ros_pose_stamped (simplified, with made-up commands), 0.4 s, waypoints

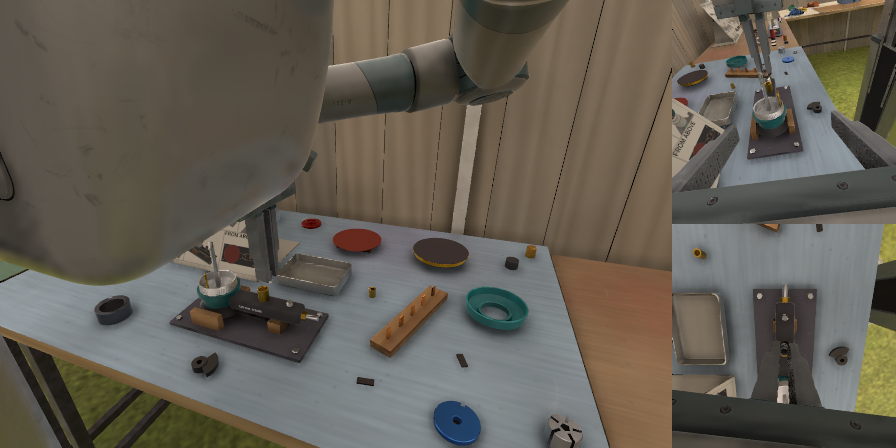R 310 76 118, 0 0 -100, -99 12 0, 11. L 272 308 129, 0 -91 -41, -100 0 0, 128. Base. Camera -105 -228 431, 83 36 -42, 38 -92 -2
right_pose: {position: {x: 0.3103, y: 0.0761, z: 0.1182}, orientation: {x: 0.662, y: -0.750, z: 0.001, w: 0.000}}
right_gripper: {position: 0.0110}
left_pose: {position: {x: 0.2720, y: 0.3077, z: 0.1290}, orientation: {x: 0.592, y: -0.593, z: 0.386, w: 0.385}}
left_gripper: {position: 0.1280}
base: {forward: 0.0000, left: 0.0000, turn_left: 0.000}

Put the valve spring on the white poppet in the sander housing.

right_pose: {position: {x: 0.3084, y: 0.0893, z: 0.1068}, orientation: {x: 0.674, y: -0.739, z: 0.001, w: -0.004}}
right_gripper: {position: 0.0089}
left_pose: {position: {x: 0.2721, y: 0.3071, z: 0.1292}, orientation: {x: 0.593, y: -0.594, z: 0.385, w: 0.385}}
base: {forward: 0.0001, left: 0.0002, turn_left: 0.000}
